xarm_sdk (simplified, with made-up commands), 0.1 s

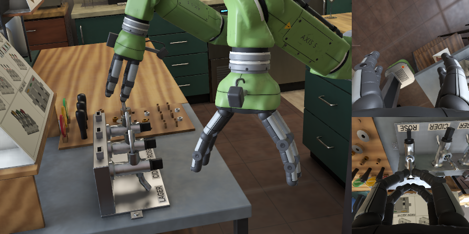R 601 -59 176, 38 3 -92, 0 100 3, 3, tips 19 -9 147, 18 11 147, -18 6 146, -18 -6 146. L 422 360 168, 11 16 -98, 84 -54 0, 126, tips 18 74 147, 18 -74 147, -18 -74 147, -18 74 147. Base. Camera 607 924 501, -13 -92 -38, -98 17 -7
right.set_servo_cartesian([601.4, -58.8, 176.4, 178.3, 22.6, 179.3])
right.set_gripper_position(22)
right.move_thumb(18.6, -8.6, 146.7)
right.move_index(18.4, 10.7, 147.4)
right.move_middle(-18.4, 6.1, 145.8)
right.move_ring(-18.4, -6.0, 145.7)
left.set_servo_cartesian([422.3, 360.1, 168.3, 179.9, -11.2, 57.2])
left.set_gripper_position(850)
left.move_thumb(18.4, 74.0, 146.6)
left.move_index(18.4, -74.1, 146.5)
left.move_middle(-18.4, -74.1, 146.5)
left.move_ring(-18.4, 74.1, 146.5)
base.move(0.0, 0.0, 0.0)

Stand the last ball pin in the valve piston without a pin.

right.set_servo_cartesian([600.4, -58.8, 166.7, 178.3, 22.6, 179.3])
right.set_gripper_position(0)
right.move_thumb(18.6, -3.6, 144.7)
right.move_index(19.4, 1.7, 143.4)
right.move_middle(-18.4, 1.1, 143.8)
right.move_ring(-18.4, -1.0, 143.7)
left.set_servo_cartesian([422.3, 360.2, 168.3, 179.9, -11.3, 57.2])
base.move(0.1, 0.1, 0.0)
